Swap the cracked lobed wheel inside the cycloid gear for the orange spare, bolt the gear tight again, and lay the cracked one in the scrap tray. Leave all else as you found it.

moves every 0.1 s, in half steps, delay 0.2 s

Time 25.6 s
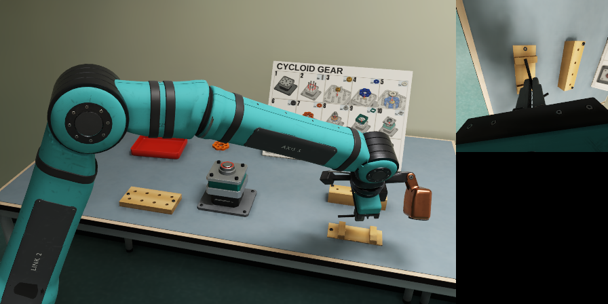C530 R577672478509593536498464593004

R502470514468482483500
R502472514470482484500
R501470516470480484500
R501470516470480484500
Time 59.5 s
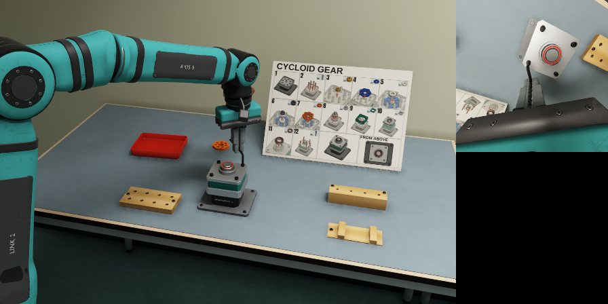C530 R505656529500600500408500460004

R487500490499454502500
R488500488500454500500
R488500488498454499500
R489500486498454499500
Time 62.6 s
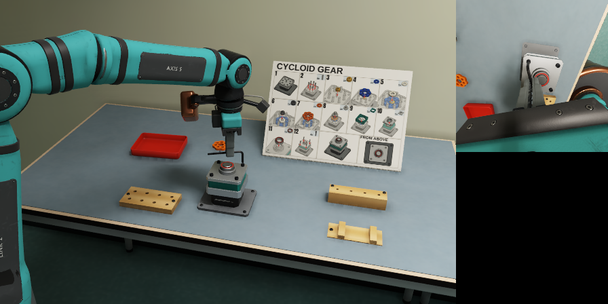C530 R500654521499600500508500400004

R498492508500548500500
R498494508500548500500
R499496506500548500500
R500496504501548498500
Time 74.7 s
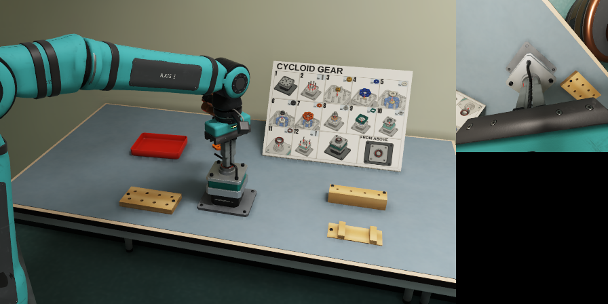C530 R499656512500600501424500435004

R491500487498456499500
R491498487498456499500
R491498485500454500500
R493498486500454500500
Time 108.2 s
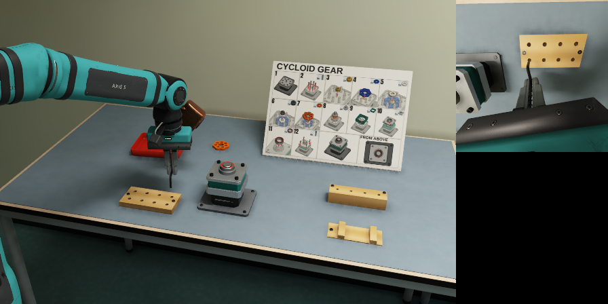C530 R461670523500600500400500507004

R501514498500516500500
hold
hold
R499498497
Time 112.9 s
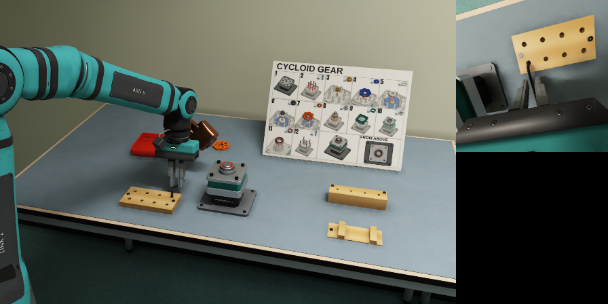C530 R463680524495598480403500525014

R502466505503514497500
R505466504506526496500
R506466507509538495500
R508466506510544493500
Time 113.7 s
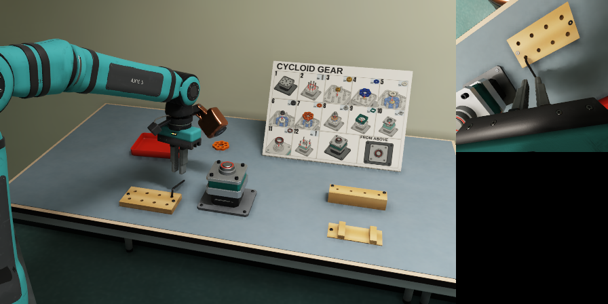C530 R465670526495599488415502552014

R509466504510548492500
R509466504510546492500
R509468504510546492500
R514474504508546493500
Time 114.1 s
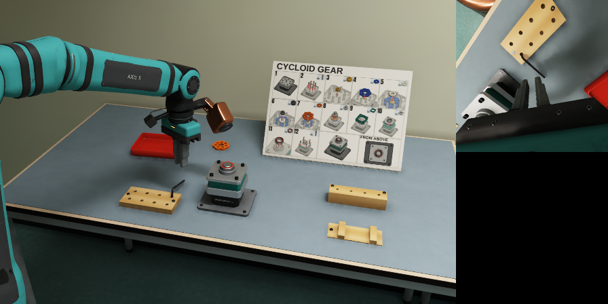C530 R467665527497600495433501574014

R515478500504548495500
R519484498501548498500
R520486496500548500500
R520488496500548500500
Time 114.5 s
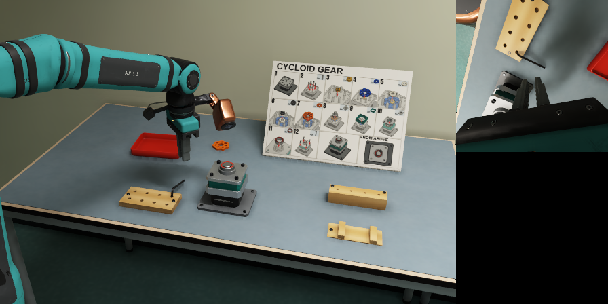C530 R469661528500600500456500590014

R520486496500550500500
R520486496501550498500
R521488498500548500500
R521488498500548500500
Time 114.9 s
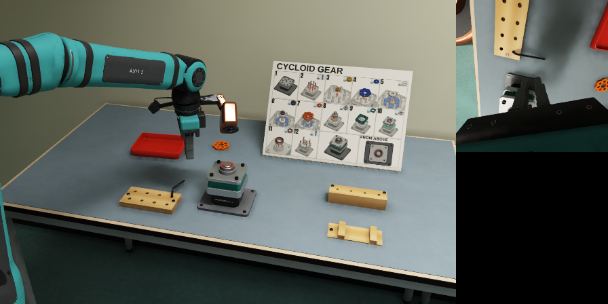C530 R473659528500600500484500599014

R521488498500548500500
R520488496500548500500
R520488496500548500500
R520488496498548499500
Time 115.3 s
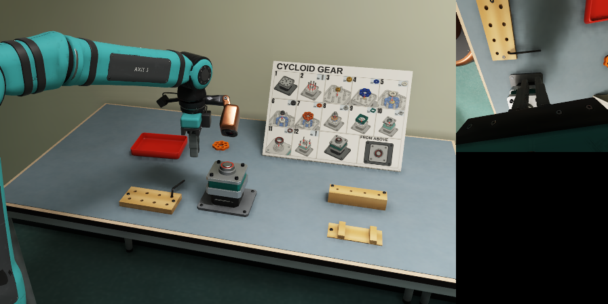C530 R477657528500600500513500599014

R519486498498550499500
R519486498500550500500
R519488498500548500500
R519488498500548500500
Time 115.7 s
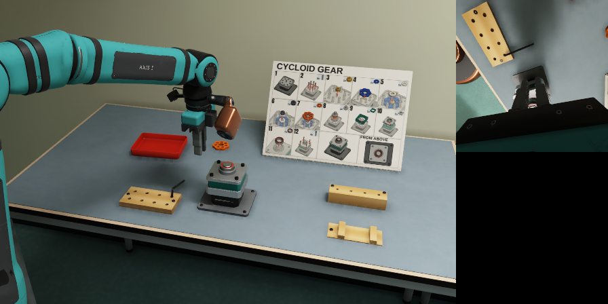C530 R480655527500600500541500591014

R520490496500548500500
R517494497501548498500
R515498496500548500500
R512502497500548500500
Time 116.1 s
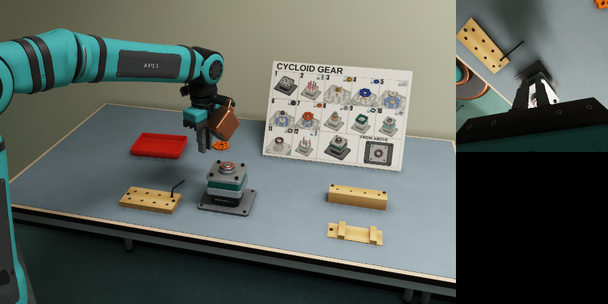C530 R484654527500600500565500576014

R512504499500550500500
R512504499500550500500
R512504497500548500500
R511504496500548500500
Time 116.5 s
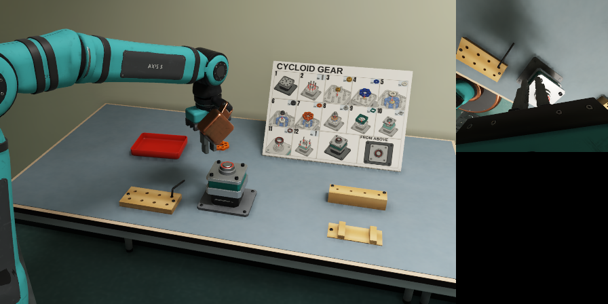C530 R487655527500600500584500554014

R511504496500548500500
R510504498500548500500
R510504498500548500500
R510504498500548500500
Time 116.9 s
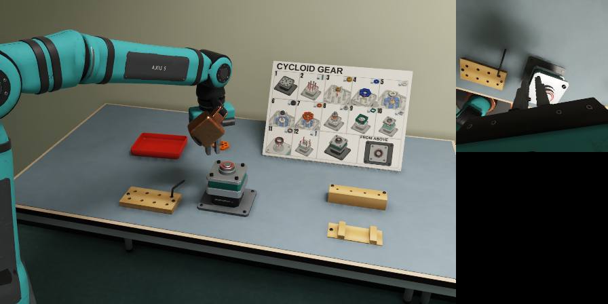C530 R489656526500600500596500528014

R511504496500548500500
R510506498500550500500
R508506497500550500500
R505508498500548500500
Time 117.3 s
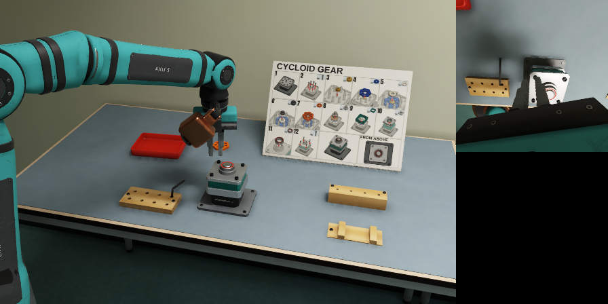C530 R491657526500600500600500500014

R503510497500548500500
R501510498500548500500
R501510498500548500500
R499510497500540500500
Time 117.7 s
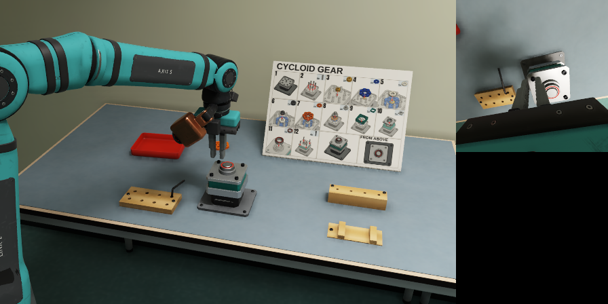C530 R492659526500600500596500471014

R499508497500532500500
R499504497
hold
R499498497500502500500
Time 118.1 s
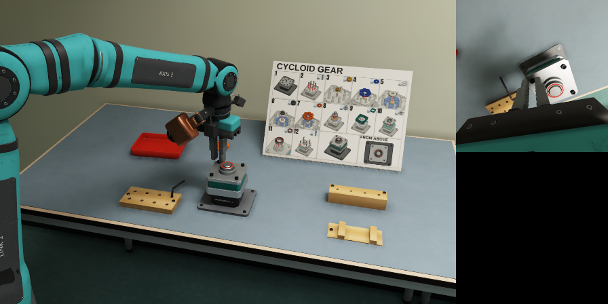C530 R492661526500600500587500450014

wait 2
R496500498
R496504498
R496506498
R498508499
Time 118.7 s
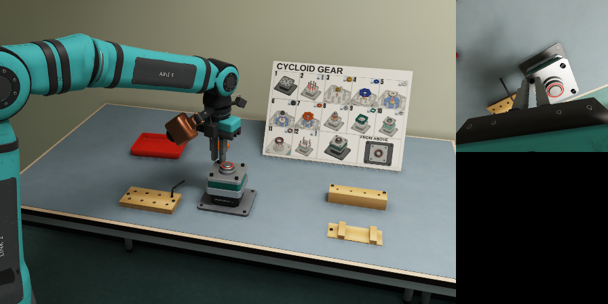C530 R493661526500600500585500448014

hold
hold
hold
hold
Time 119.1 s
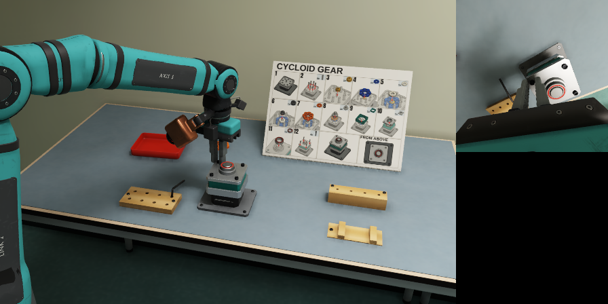C530 R492663526499600500586500448014

R498496499501500498486
hold
hold
hold
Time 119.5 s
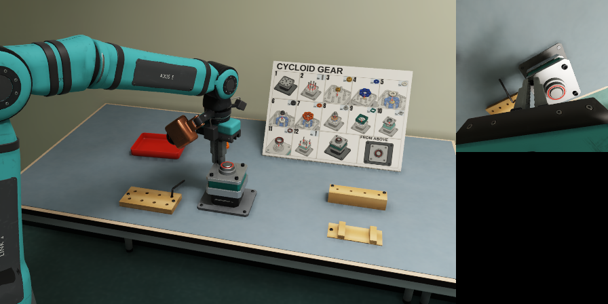C530 R492663526500600500586500448009

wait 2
R498496499500458500500
R498496499500416500500
R498498499500382500500
R498498499500374500500
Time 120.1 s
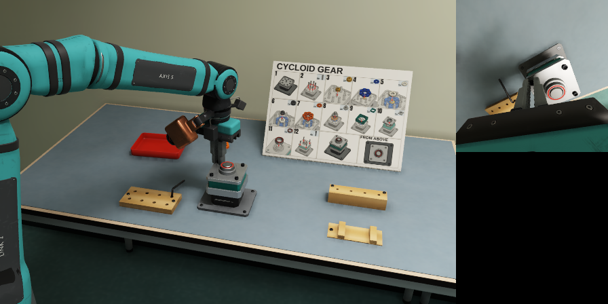C530 R492663526500600500588500452009

R498498499500370500500
R498498499500370500500
R498496499500370500500
R498496499501370498500
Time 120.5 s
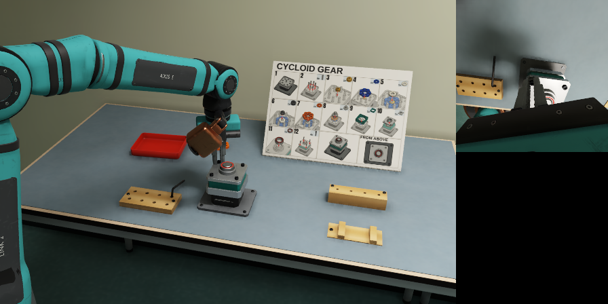C530 R492663526500600500598500521009

R498496499501370498500
R498496499501370498500
R498496499501370498500
R498496499503370499500
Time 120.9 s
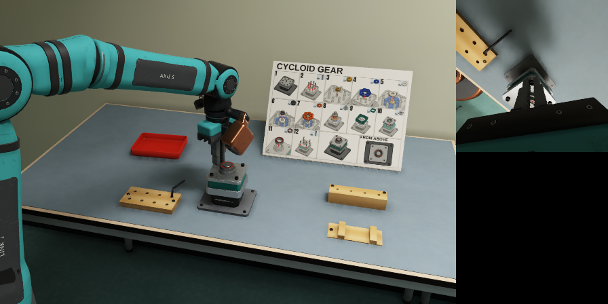C530 R492663526500600499555501583009

R498496499502370501500
R498498499502370501500
R498498499502370501500
R498496499503370499500
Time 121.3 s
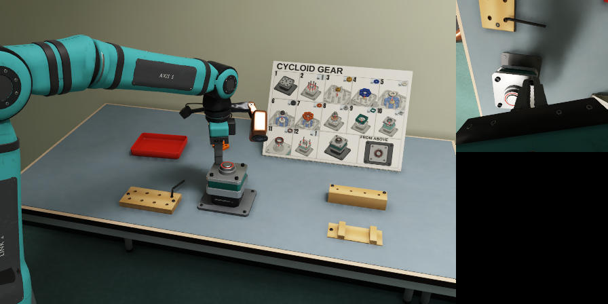C530 R492663526500600500482500598009

R498496499502370501500
R498496499502370501500
R498496499500370500500
R498498499502370501500
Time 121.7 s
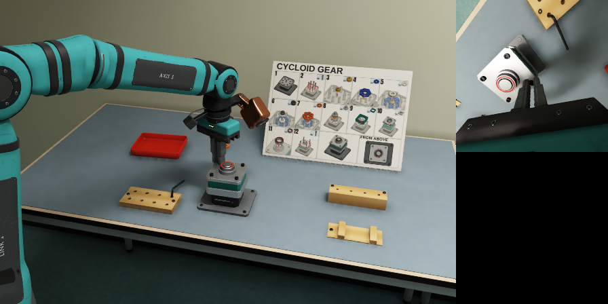C530 R492663526500600500419500558009

R498498499502370501500
R498498499502370501500
R498498499500370500500
R498498499500370500500
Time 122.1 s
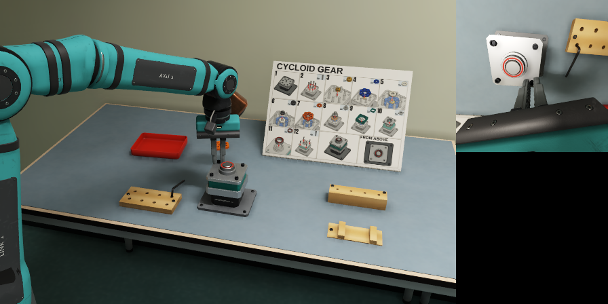C530 R492663526500600500401500485009

R498498499500370500500
R498498499500370500500
R498498499500370500500
R498498499499370502500
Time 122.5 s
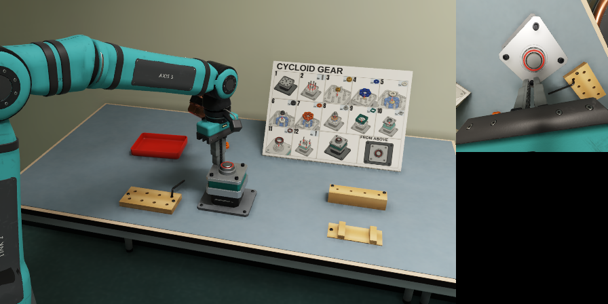C530 R492663526500600500439500421009

R498498499499370502500
R498498499500378500500
R498498499500412500500
hold
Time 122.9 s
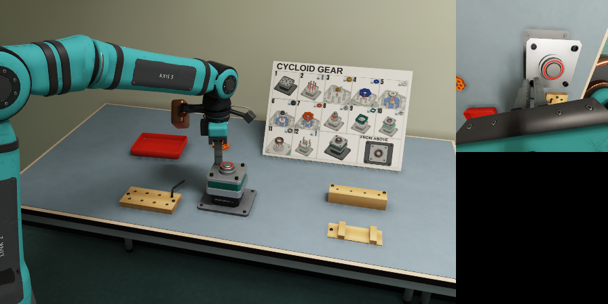C530 R492663526500600500511500401009

hold
hold
hold
hold
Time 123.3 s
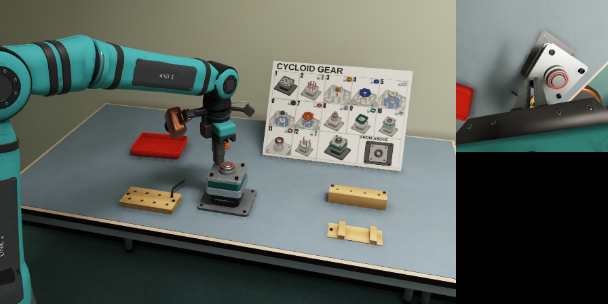C530 R492663526500600500548500412009

R498498499500500500514
R498498499500500500505
hold
hold
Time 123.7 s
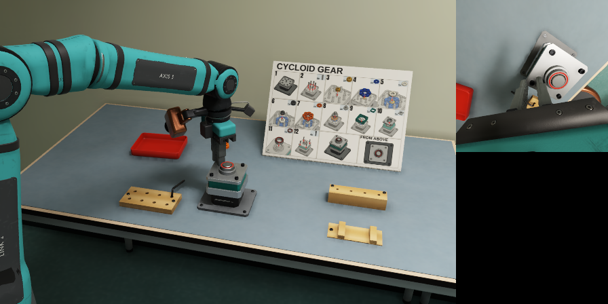C530 R492663526500600500548500412023

R499496497500524500500
R499498497500566500500
R499498497500606500500
R496498498501628498500
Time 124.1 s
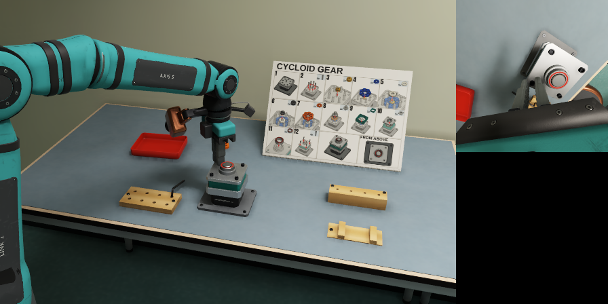C530 R492663526500600500542500409014

R496496498501634498500
R496496498501636498500
R498496499500636500500
R498498499500636500500
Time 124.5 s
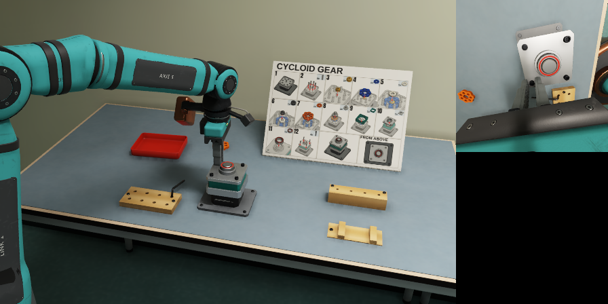C530 R492663526500600500471500404014

R498498499500636500500
R498498499501636498500
R498496499501636498500
R498496499501636498500
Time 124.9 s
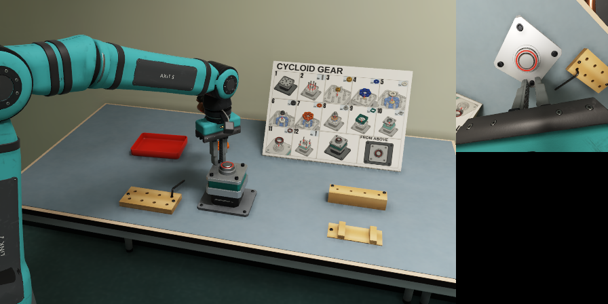C530 R492663526499600499411499455014

R496496498501636498500
R496498498501636498500
R498498499500636500500
R498498499500636500500
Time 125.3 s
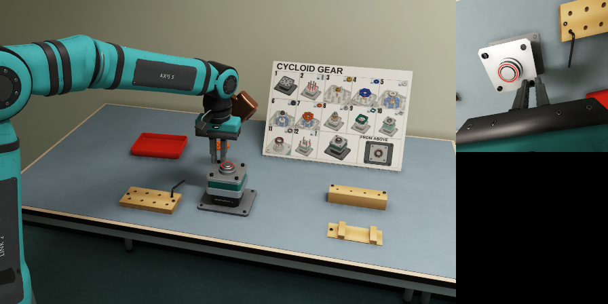C530 R492663526500600500406500533014

R498498499500612500500
R499496497498568499500
R499496497498530499500
hold
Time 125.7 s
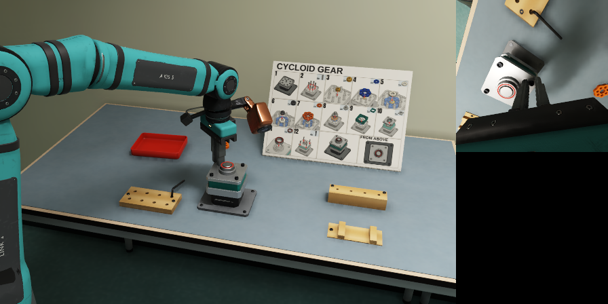C530 R492663526500600500452499588014

hold
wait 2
R498496499501506498500
R498496499501540498500
R498496499500578500500
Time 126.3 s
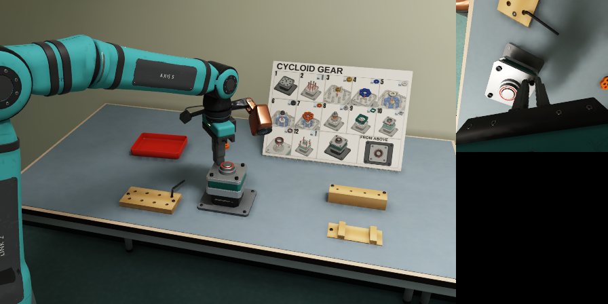C530 R492663526500600500459500591014

R498496499500608500500
R498496499500620500500
R496496498500622500500
R496498498500624500500
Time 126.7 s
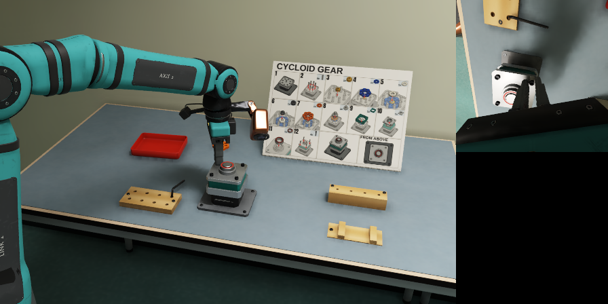C530 R492663526500600500493500600014

R498498499500624500500
R498496499500624500500
R498496499500622500500
R498496499500622500500
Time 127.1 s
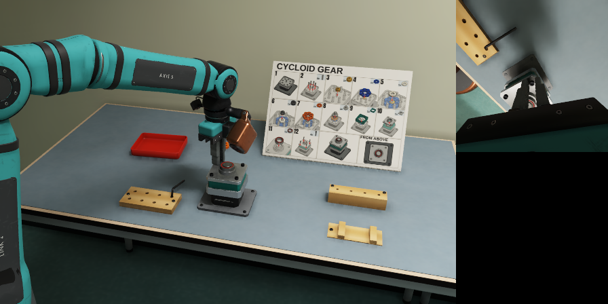C530 R492663526500600500561500579014

R498498499500624500500
R499498497500624500500
R499496497500624500500
R499496497500616500500
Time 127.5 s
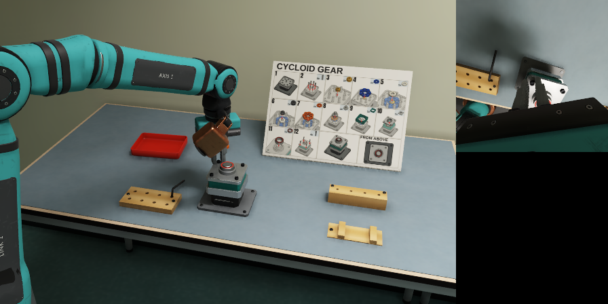C530 R492663526500600500598500518014

R498496499500582500500
R498498499500544500500
hold
hold
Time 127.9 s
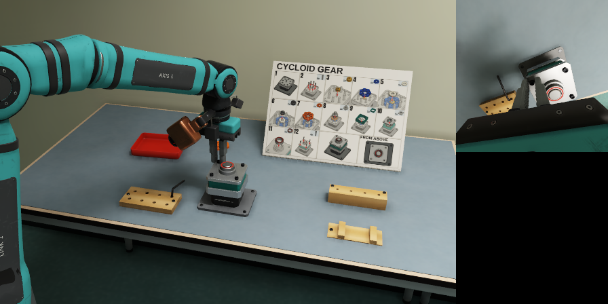C530 R492663526500600500589499454014

hold
R498496499502500501486
hold
hold
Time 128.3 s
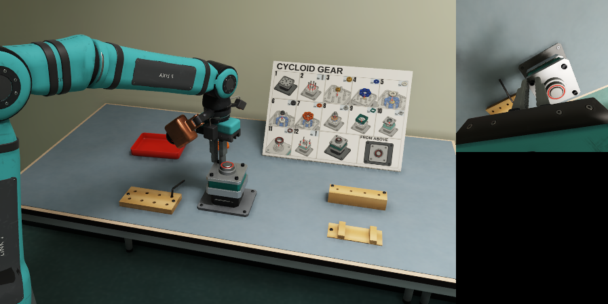C530 R492663526500600500585499448014

hold
R496496498500492500500
R496496498500456500500
R496496498500416500500
R496496498500386500500
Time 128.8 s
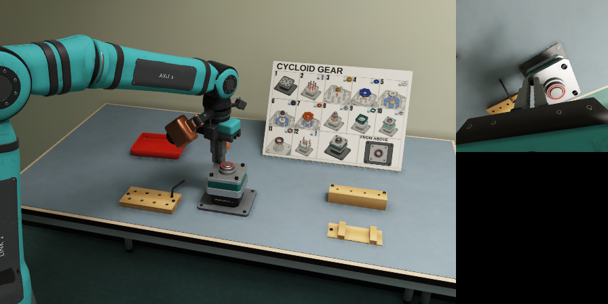C530 R493663526500600500586500448009

R496496498500374500500
R496496498500370500500
R497498497500368500500
R497498497500368500500
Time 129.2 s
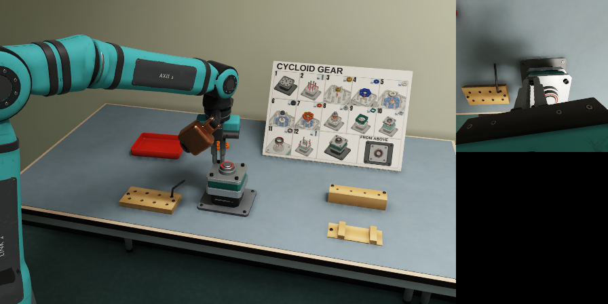C530 R492663526500600500600500502009

R499498497500368500500
R499498497501370498500
R498498499501370498500
R498498499501370498500
